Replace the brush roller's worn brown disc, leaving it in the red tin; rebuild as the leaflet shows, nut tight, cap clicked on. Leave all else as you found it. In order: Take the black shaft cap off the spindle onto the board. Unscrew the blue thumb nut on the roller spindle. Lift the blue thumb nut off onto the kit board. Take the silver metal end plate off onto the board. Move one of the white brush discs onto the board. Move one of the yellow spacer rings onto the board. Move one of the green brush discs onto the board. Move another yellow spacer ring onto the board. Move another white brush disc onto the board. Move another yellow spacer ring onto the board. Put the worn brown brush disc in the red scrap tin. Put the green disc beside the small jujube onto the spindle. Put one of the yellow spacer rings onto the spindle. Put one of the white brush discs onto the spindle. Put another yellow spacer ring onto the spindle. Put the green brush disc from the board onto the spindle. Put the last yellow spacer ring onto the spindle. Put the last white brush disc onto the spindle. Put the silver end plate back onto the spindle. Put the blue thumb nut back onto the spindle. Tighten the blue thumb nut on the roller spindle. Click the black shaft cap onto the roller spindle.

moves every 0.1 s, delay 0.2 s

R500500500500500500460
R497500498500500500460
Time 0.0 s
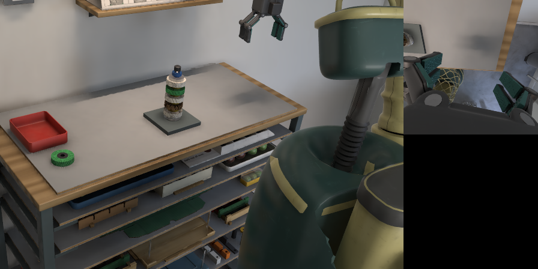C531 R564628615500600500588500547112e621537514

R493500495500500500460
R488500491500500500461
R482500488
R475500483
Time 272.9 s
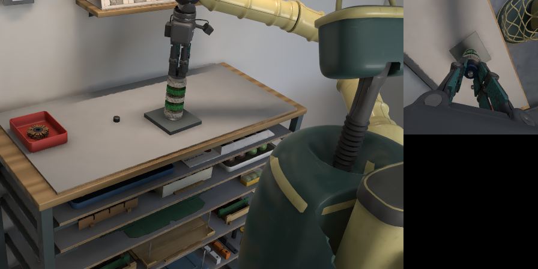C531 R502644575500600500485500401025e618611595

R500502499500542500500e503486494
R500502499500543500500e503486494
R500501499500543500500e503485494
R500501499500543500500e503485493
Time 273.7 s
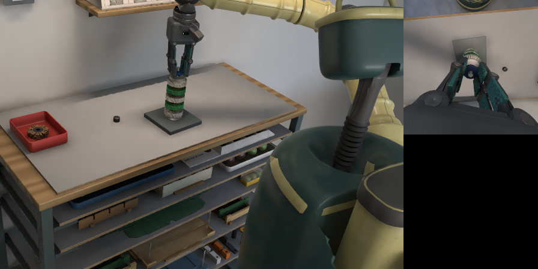C531 R502644575500600500404500474025e620600590

R501501499500543500500e503483491
R501501499500543500500e503483490
R501501499500543500500e503483489
R501501499500543500500e502483489
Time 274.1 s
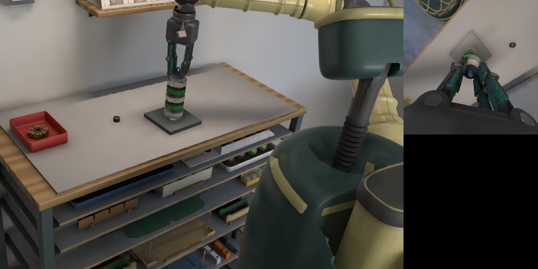C531 R501644575500600500407500536025e621593586

R501501499500542500500e502482488
R501501499500543500500e501482487
R501501499500543500500e501482487
R501501499500541500500e500482486
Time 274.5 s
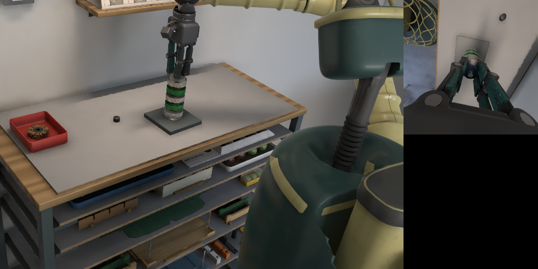C531 R501644575500600500446500584025e622586581

R501502499500532500500e500485489
R501502499500525499500e499489491
R501502499500529499500e499487489
R501502499500536500500e499484485
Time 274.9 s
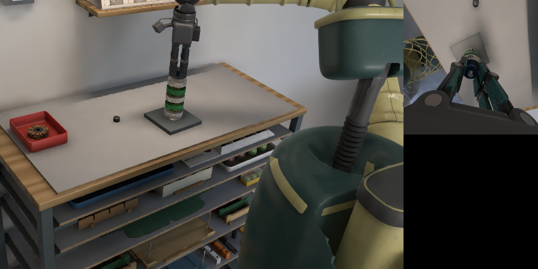C531 R501644575499600500501500600025e622579576

R501502499500539500500e498482484
R501502499500540499500e497482483
R501502499499540499500e496482482
R501502499499541500500e496482480
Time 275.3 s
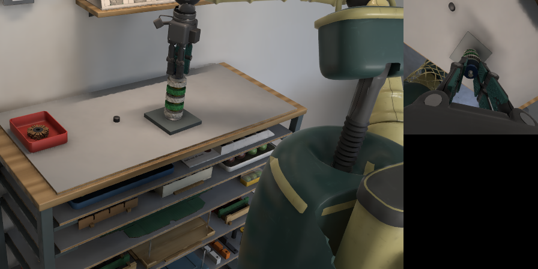C531 R501644575499600501548500588025e621572570

R501502499500541500500e495482479
R501502499500540499500e494482479
R501502499500540499500e493482478
R501502499500541500500e493482476
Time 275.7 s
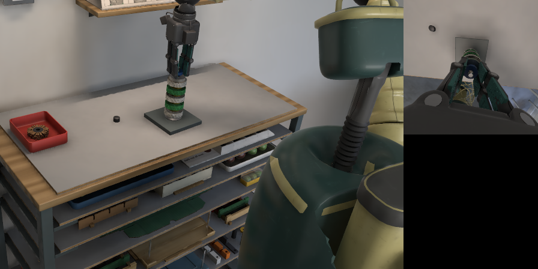C531 R501644575500600500589500545025e619564562

R501501499500540500500e492483475
R500501499500540499500e490483474
R500501499500540499500e489484473
R500501499500540500500e489484471
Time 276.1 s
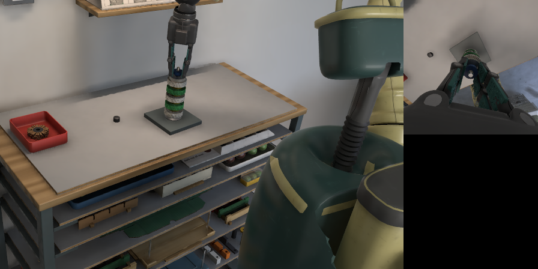C531 R502644575500600500599500487025e616557552

R500501499500540500500e488485471
R500501499500541499500e486486470
R500501499500540499500e485487470
R500501499500540500500e485488469
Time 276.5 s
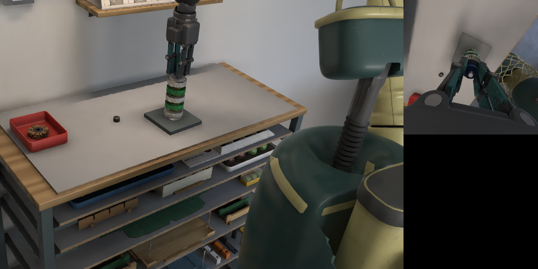C531 R502644575500600500569500428025e610549537

R500501499500540500500e483490469
R500501499500539499500e483492469
R500501499500531499500e485494475
R500501499500521500500
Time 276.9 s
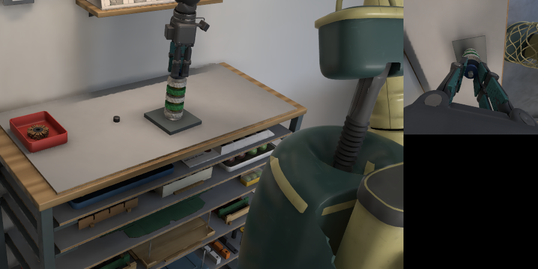C531 R502644575500600500516500401025e603544525

R500501499500511500500
hold
hold
hold
